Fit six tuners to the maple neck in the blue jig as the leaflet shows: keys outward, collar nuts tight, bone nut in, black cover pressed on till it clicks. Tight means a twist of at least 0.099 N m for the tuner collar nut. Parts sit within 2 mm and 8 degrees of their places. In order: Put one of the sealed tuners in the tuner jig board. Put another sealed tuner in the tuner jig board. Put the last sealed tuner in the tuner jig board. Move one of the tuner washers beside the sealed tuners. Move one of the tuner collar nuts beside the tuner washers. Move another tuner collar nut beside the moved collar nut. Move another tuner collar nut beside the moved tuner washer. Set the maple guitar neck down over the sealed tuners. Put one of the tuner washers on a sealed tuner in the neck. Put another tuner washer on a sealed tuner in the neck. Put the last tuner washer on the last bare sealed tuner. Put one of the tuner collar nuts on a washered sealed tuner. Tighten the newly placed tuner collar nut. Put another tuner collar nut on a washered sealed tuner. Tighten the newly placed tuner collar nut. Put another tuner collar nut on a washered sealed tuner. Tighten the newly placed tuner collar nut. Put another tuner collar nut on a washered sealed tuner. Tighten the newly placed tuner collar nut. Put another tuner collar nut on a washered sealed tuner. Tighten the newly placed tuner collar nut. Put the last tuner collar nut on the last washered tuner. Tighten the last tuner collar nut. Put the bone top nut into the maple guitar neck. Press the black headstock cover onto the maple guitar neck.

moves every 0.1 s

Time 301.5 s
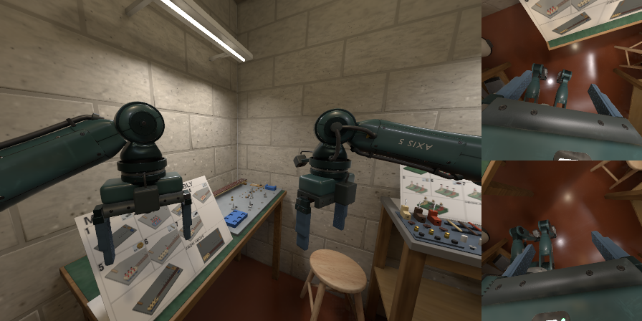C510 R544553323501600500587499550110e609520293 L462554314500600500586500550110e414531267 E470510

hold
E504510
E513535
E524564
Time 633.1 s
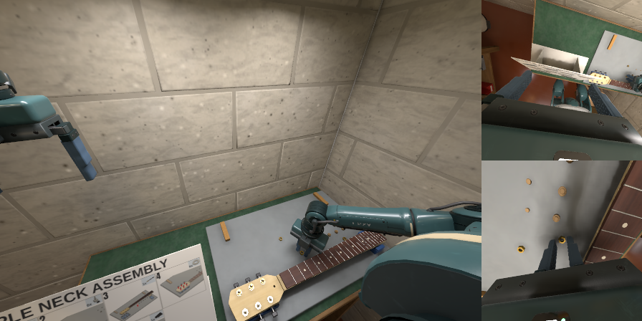C532 R560656338500600500574500432021e613566298 L420544303500600500593500538110e380511244 E478532

R501506501
R501506500
R500505500
R500506500
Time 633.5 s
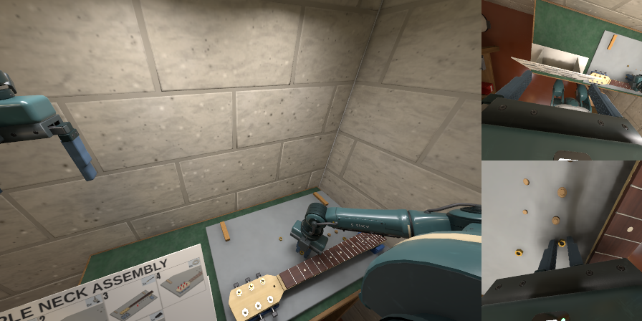C532 R560658339500600500574500432021e612568298 L420544303500600500593500538110e380511244 E478532

R500506500
R500500500
hold
hold
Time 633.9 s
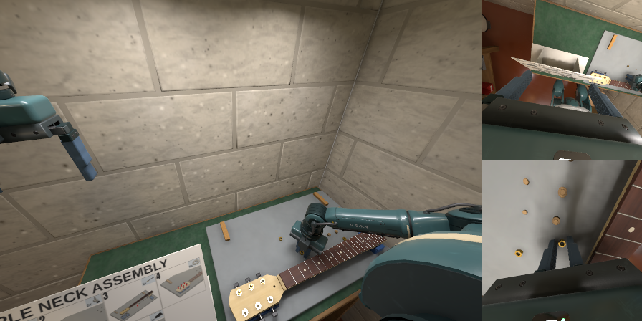C532 R560658339500600500574500432021e612568298 L420544303500600500593500538110e380511244 E478532

hold
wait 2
R500500500500500500488
hold
hold
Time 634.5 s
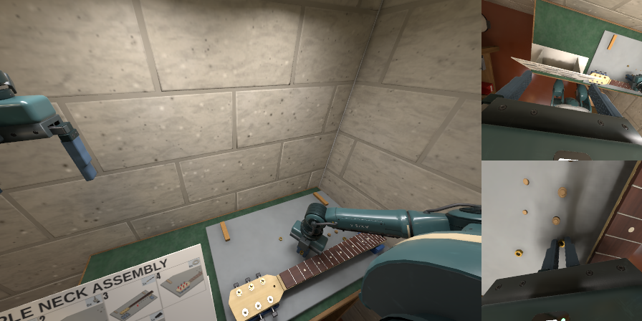C532 R560658339500600500574500432012e612568298 L420544303500600500593500538110e380511244 E478532

hold
hold
R500500500500500500495
R500500500500500500504
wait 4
R500494499
R499487498500499500500
R494479495500493500500
R487473491500486500500
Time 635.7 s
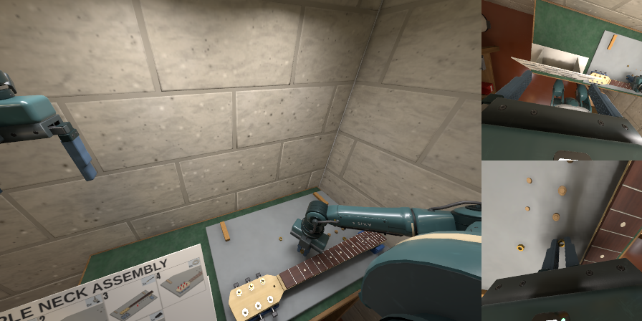C532 R559653338500600500576500435012e613565298 L420544303500600500593500538110e380511244 E478532

R477471482500476500500
R469473475500466500500
R463478469500459500500
R459482467500455500500
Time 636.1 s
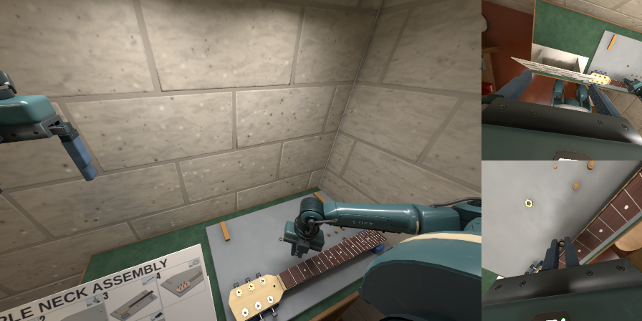C532 R547642328500600500597500474012e612565300 L420544303500600500593500538110e380511244 E478532

R458487466501454501500
R458490466501454501500
R457493464500453500500
R456495465501452500500
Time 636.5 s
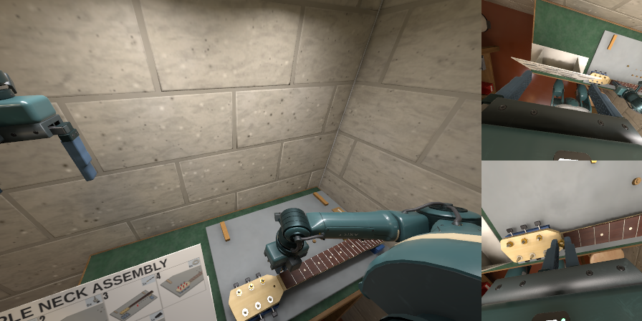C532 R529638314500600500591500540012e603575305 L420544303500600500593500538110e380511244 E478532

R457498466501453500500
R459500467500455500500
R463503469500459500500
R468506474501465500500
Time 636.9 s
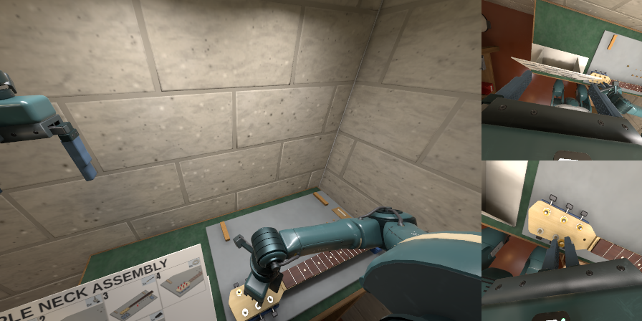C532 R512638301500600500548500588012e586586313 L420544303500600500593500538110e380511244 E478532

R475509480500472500500
R481511485500479501500
R489511491500489501500
R495509496500495500500
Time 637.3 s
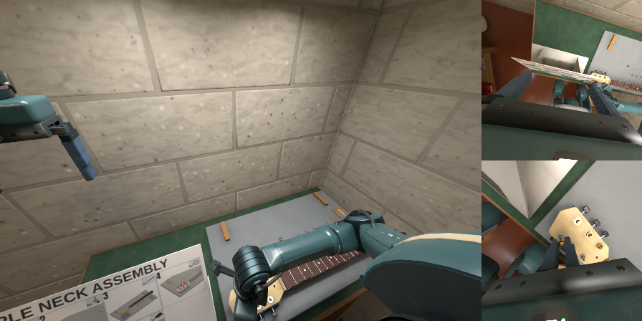C532 R504642294500600500519500598012e575590315 L420544303500600500593500538110e380511244 E478532

R499506499
R500502500
hold
hold
R501501500
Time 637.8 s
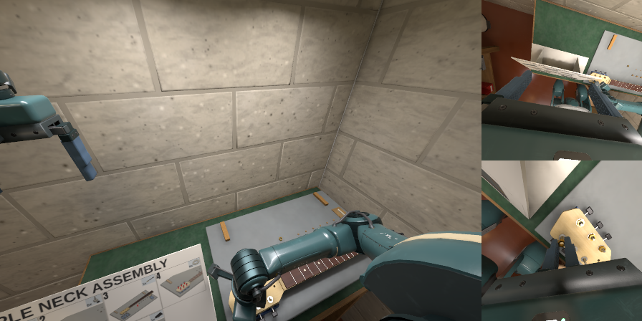C532 R503644294500600500517500598012e575590315 L420544303500600500593500538110e380511244 E478532

R501503500
R501505499
R500506499
R500506500
